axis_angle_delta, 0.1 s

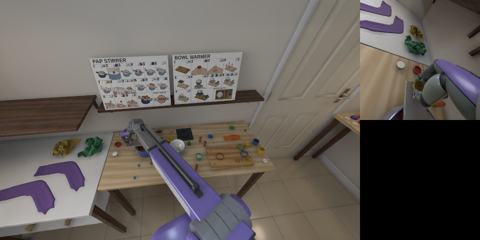R 733 209 108, -1 0 -100, 72 69 -1, 18, tips 16 31 121, 23 63 122, 5 64 123, -8 29 69, -16 30 60. Base. Camera 31 137 892, 66 -31 -69, -43 -90 0

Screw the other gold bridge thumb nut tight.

position: 0.0 0.0 0.0; rotation: -0.01 -0.01 -1.00 25.5; gripper: 0.3; thumb: 0.2 2.6 -1.1; index: -0.2 -1.4 -0.4; middle: 0.0 -1.5 -0.7; ring: 0.0 -0.1 -0.4; little: 0.0 0.0 -0.1
base: 0.0 0.0 0.0
